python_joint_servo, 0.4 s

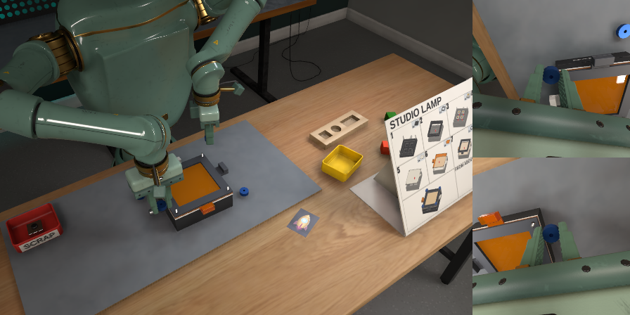R joints 120 40 -114 96 -104 92 -147, 535 -219 116, 0 0 -100, -16 -99 0, 23. L joints 137 5 -125 108 139 -63 157, 415 10 118, -1 0 -100, 86 -51 0, 24. Torso joints 255. Base. Camera 1107 -466 828, -56 46 -69, 64 77 -1
right.servo_j([2.089, 0.699, -1.989, 1.675, -1.821, 1.601, -2.561])
right.gripper.move(0.023)
left.servo_j([2.395, 0.087, -2.187, 1.886, 2.427, -1.105, 2.747])
left.gripper.move(0.024)
torso.move(0.255)
base.move(0.000, 0.000, 0.000)

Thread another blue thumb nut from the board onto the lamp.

right.servo_j([2.092, 0.612, -1.979, 1.628, -1.790, 1.604, -2.813])
right.gripper.move(0.000)
left.servo_j([2.381, -0.011, -2.155, 1.769, 2.498, -1.145, 2.776])
left.gripper.move(0.014)
